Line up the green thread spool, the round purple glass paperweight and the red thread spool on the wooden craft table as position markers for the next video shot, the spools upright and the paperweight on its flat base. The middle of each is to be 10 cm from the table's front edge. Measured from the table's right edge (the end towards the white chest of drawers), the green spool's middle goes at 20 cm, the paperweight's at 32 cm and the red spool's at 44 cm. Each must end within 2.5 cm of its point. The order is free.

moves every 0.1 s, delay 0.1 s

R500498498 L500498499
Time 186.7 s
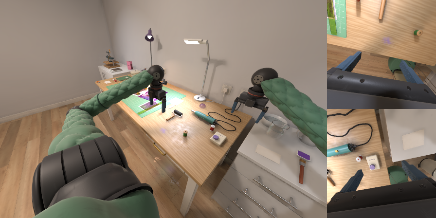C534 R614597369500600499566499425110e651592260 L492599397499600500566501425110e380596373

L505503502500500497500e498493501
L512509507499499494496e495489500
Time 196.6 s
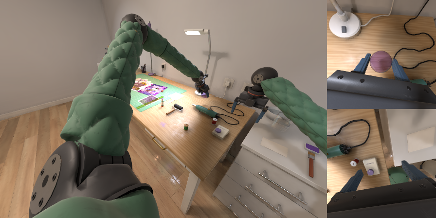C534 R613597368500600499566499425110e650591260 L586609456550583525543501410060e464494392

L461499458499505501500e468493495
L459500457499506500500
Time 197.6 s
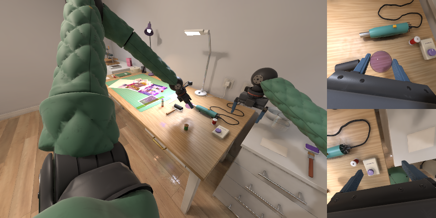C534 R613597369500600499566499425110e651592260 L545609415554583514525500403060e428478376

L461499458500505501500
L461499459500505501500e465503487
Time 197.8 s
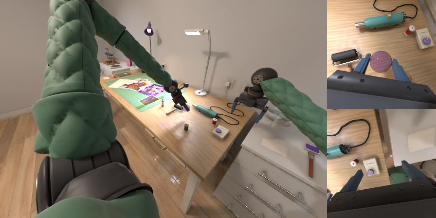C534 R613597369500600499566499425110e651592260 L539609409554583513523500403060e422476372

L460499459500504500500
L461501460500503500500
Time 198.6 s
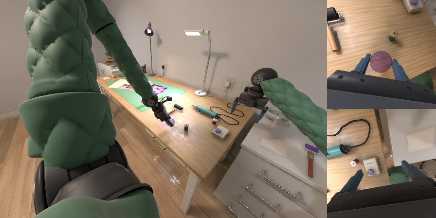C534 R613598369500600499566499425110e650592261 L513622384554583510517501401060e433461362

R498497499 L496522496e519519525
L498515497e511517519
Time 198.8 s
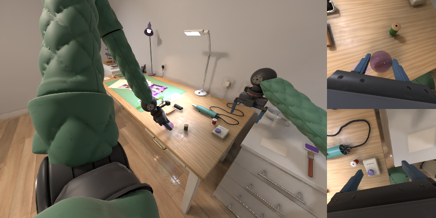C534 R613598369500600499566499425110e650592260 L512627383555583509517500401060e438464366

L499506497
hold
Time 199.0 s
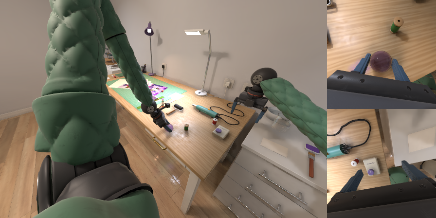C534 R613597369500600499566499425110e651592260 L512629383555583509517500401060e440465368

hold
hold
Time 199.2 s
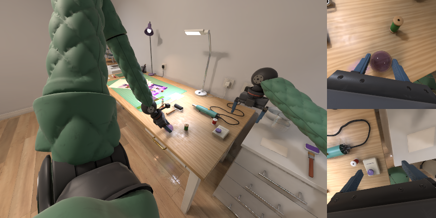C534 R614597369500600499566499425110e651592260 L512629383554583510517500401060e440465368

L500499499
hold
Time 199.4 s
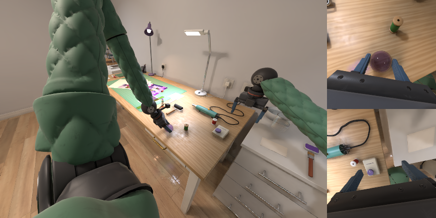C534 R613597369500600499566499425110e651592260 L512629383554583509517500401060e440465368

L500499499500500500530
hold
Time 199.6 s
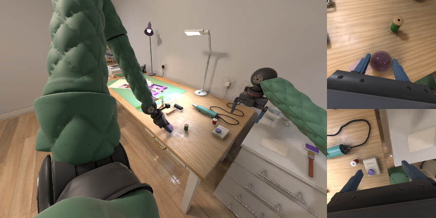C534 R613597369500600499566499425110e651592260 L512630383554583509517500401060e440465368

hold
hold
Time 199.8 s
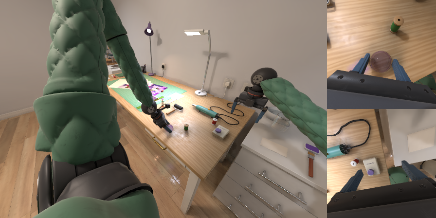C534 R613597369500600499566499425110e651592260 L512629383554583509517500401085e440465368

hold
hold
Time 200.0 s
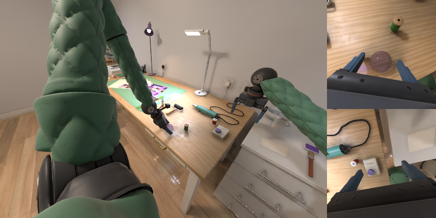C534 R613597369500600499566499425110e651592260 L512629383554583509517500401090e440465368

L500494499e491505503
L500485498e472503495
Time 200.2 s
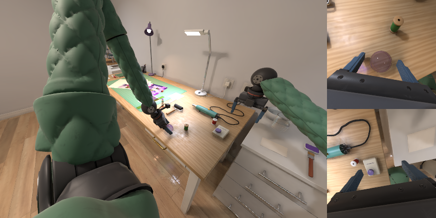C534 R613598369500600499566499425110e650592260 L512629383554583509517500401090e439465368

L501472498500499500500e458500486
L503460498500499502500
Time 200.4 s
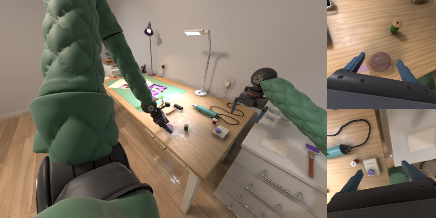C534 R613597369500600499566499425110e650592260 L512624383554583510517500401090e430464364

L508456498498497506503
L515465498497495511500
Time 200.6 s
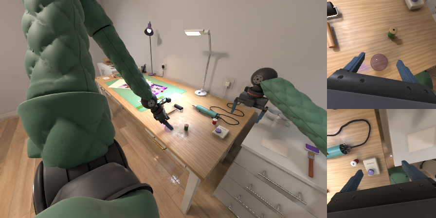C534 R614597369500600499566499425110e651592260 L514616383551585510519500402090e425460357

L523477498495493514490
R502500499 L527488498495492516500e543490503
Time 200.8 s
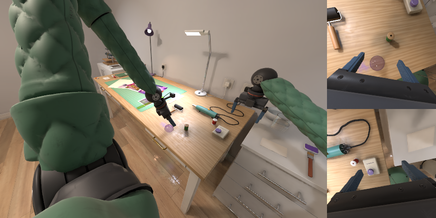C534 R614597369500600499566499425110e651592261 L519611383542590509524499403093e433453353

L526495498495492516479e531503514
R498497499 L523497499495492516500e526511521
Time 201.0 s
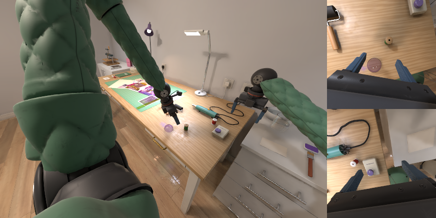C534 R614598369500600499566499425110e650592260 L523610383531595508529499404072e439452354

L523499498495492515491e528514526
L526501497495492515500e530520531
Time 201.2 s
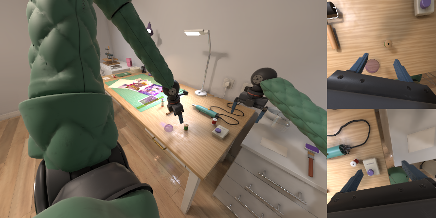C534 R613597369500600499566499425110e651592260 L530610383517598505537499407063e444454357

R501499498 L528505497495492515497e531526536
L525510496495493513500e532529536
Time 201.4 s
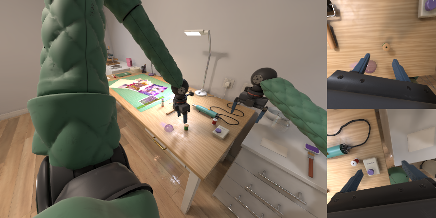C534 R613597369500600499566499425110e651592260 L534611382508600503541499409060e450458363

L518514496497495509500e528527532
L509515497499498505500e518524526
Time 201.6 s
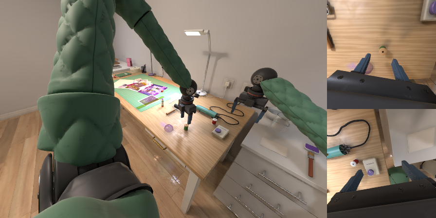C534 R613598369500600499566499425110e650592260 L538614382501600501544500410060e455462368

L503512498
L500505499500500500500
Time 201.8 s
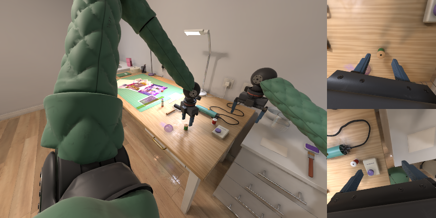C534 R613597369500600499566499425110e650592260 L539617381499600500545501411060e457465371

hold
L500498498
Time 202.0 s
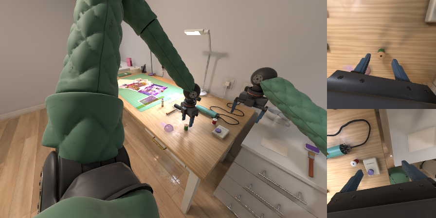C534 R613597369500600499566499425110e650592260 L539618381499600500545501411060e457465371

hold
hold
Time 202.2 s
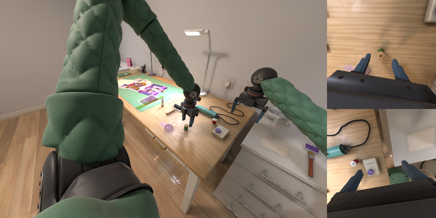C534 R613597369500600499566499425110e650592260 L539618381499600500545501411060e457465371

L500507499e500518517
L500516499e498528526
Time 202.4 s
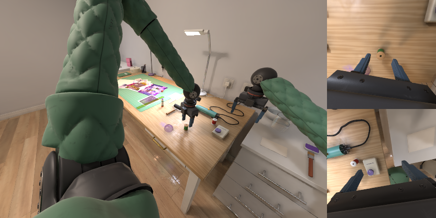C534 R613597369500600499566499425110e650592260 L539618381499600500545501411060e457466373

L500524499e499535530
L500525500e502534527
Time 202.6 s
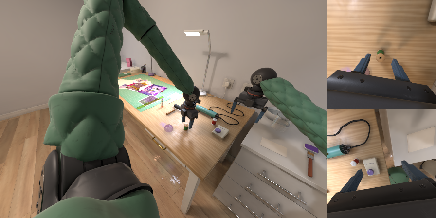C534 R613598369500600499566499425110e650592260 L539624382499600500545501411060e456472378

L500522499e502531524
L500515498e502524519
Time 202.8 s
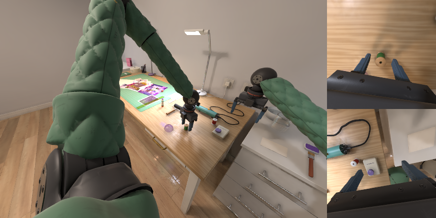C534 R613597369500600499566499425110e650592260 L539629381499600500545501411060e455478381

L500507498
hold
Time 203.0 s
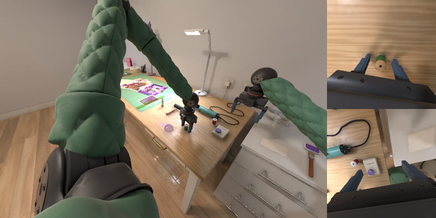C534 R613597369500600499566499425110e650592260 L539631381499600500545501411060e455480383

hold
L500498499500500500460
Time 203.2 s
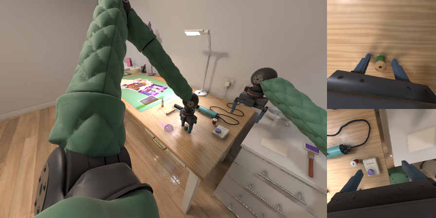C534 R613597369500600499566499425110e650592260 L539631381499600500545501411060e455480384

L500498499500500500460
L499499499500500500460
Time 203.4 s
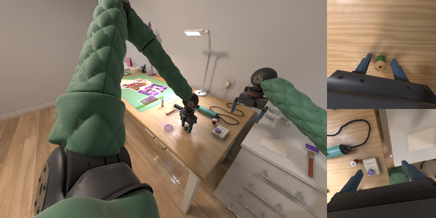C534 R613598369500600499566499425110e650592260 L539631381499600500545501411027e455480384

L499499498500500500465
hold
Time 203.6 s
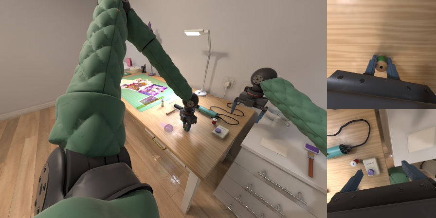C534 R613598369500600499566499425110e650592260 L539631381499600500545501411026e455480384

L500499499
L500497499
L500490499e489511507
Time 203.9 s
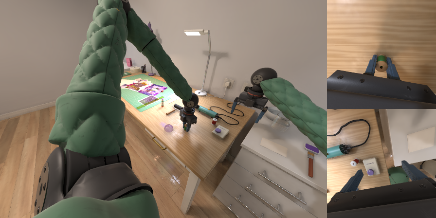C534 R613598369500600499566499425110e650592260 L539631381499600500545501411026e455480384

L500481498e474518509
L500472499e462524510
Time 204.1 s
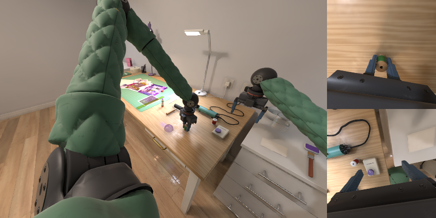C534 R613598369500600499566499425110e650592260 L539629381499600500545501411026e449483385

L500467499e467518506
L500470499
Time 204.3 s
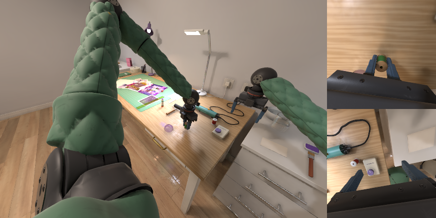C534 R613597369500600499566499425110e651591260 L539621381499600500545500411026e440486385

L500478498
L501489499
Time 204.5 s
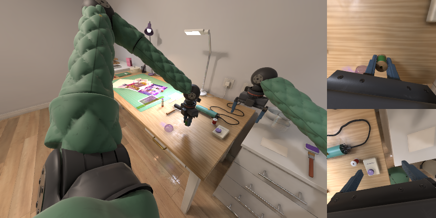C534 R613597369500600499566499425110e651592260 L539617381499600500545500411026e438485384

hold
hold
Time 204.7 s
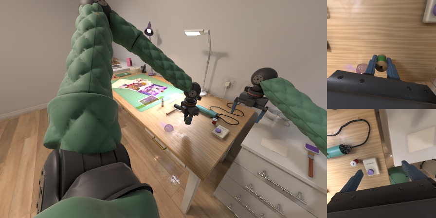C534 R613597369500600499566499425110e650592260 L539616382499600500545501411026e437485384

hold
L495497488
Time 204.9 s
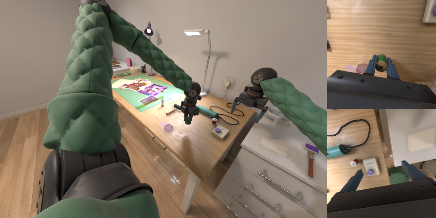C534 R613597369500600499566499425110e650592260 L539616382499600500545500411026e437485384

L492495476
L487495463
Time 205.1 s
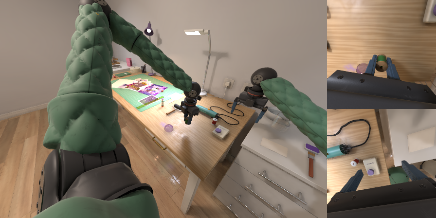C534 R613597369500600499566499425110e650592260 L538616379499600500545500411026e436484383

L485499455
L486513459
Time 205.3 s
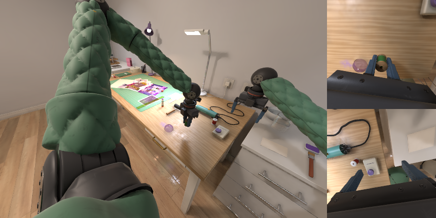C534 R613597369500600499566499425110e651592260 L535615371499600500545501411026e436482381

L490525469
L493531482e519521519
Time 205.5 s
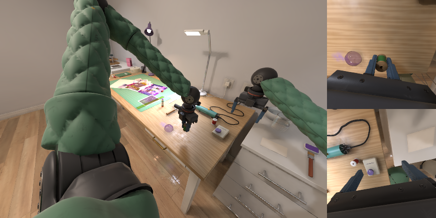C534 R613597369500600499566499425110e651592261 L533619364499600501545501411026e440482383

L496528492e508532523
L498521498
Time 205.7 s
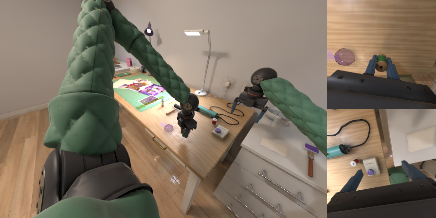C534 R613598369500600499566499425110e650592261 L532626361499600500545501411026e441488387

L499514499
L500506498
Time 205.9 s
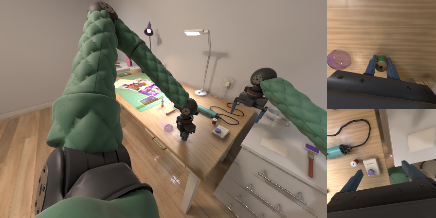C534 R613597369500600499566499425110e651592260 L532631360499600500545500411026e442490388

hold
hold
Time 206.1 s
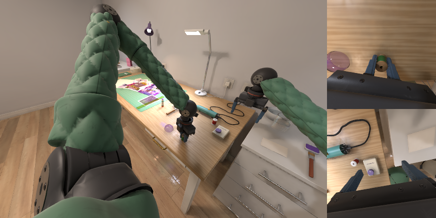C534 R613597369500600499566499425110e651592260 L532631360499600500545501411026e443490389

L500499500
hold
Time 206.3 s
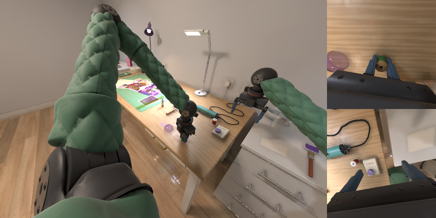C534 R613597369500600499566499425110e650592260 L531631360499600500545501411026e443490389

hold
L500499498
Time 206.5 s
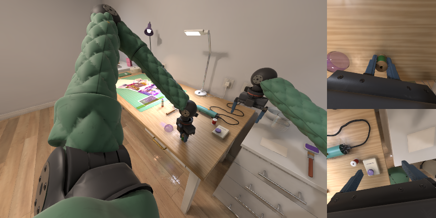C534 R613597369500600499566499425110e650592260 L532631360499600500545500411026e443490389

L501499498
hold
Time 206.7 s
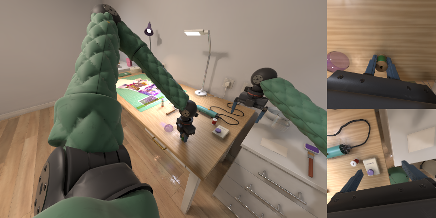C534 R613597369500600499566499425110e650592260 L532631360499600500545501411026e443490389

hold
hold
R504499493e506493494 L500499499500500500534
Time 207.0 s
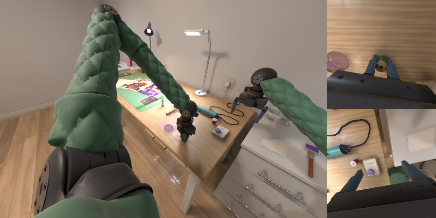C534 R613598369500600499566499425110e650592260 L532631360499600500545501411026e443490389

R509499487e514485486 L500497499e501506503
R515498482e520480479 L500488499
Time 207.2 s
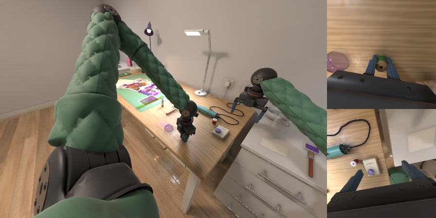C534 R615598367500600499566499425110e653589257 L532631360499600500545500411054e443491389

R517498480e520479477 L500476499
R518497478e519478475 L504462502500498500500
